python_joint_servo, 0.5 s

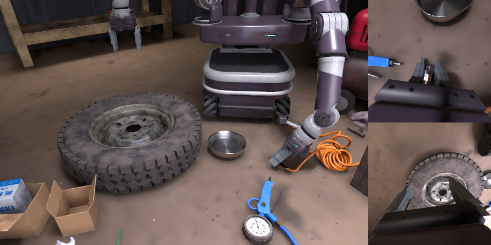R joints 66 17 24 105 0 34 -66, 206 -515 348, 0 0 -100, 0 100 0, 94. L joints 4 85 29 42 56 42 13, 490 94 28, 0 -55 -83, -91 35 -22, 27. Torso joints 105. Camera 1204 -101 614, -84 -15 -53, -16 99 -4
right.servo_j([1.151, 0.295, 0.425, 1.825, 0.000, 0.598, -1.151])
right.gripper.move(0.094)
left.servo_j([0.066, 1.481, 0.500, 0.741, 0.974, 0.732, 0.233])
left.gripper.move(0.027)
torso.move(0.105)

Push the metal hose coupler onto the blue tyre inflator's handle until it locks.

right.servo_j([1.150, 0.295, 0.425, 1.825, 0.000, 0.598, -1.150])
left.servo_j([0.051, 1.375, 0.613, 0.813, 1.264, 0.610, 0.310])
left.gripper.move(0.023)
